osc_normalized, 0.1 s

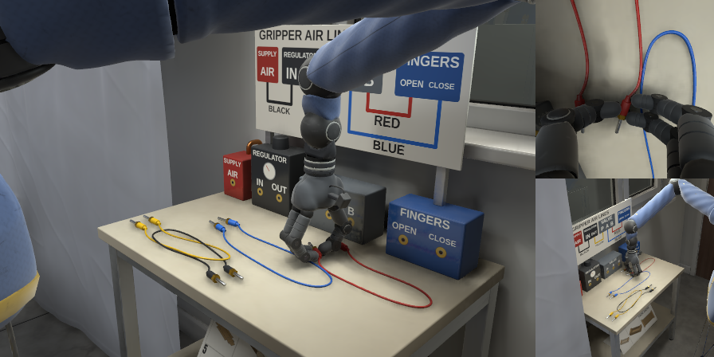R 673 -338 5, 0 1 -100, -81 59 0, 10, tips 0 -17 158, 15 19 158, -15 13 160. Camera -191 -627 447, 87 40 -29, 42 -91 -1

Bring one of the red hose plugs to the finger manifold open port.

[0.000, -0.004, 0.057, 0.000, 0.000, 0.000, 1.00, 0.000, 0.001, -0.007, 0.000, 0.000, 0.000, 0.000, -0.007, -0.006]
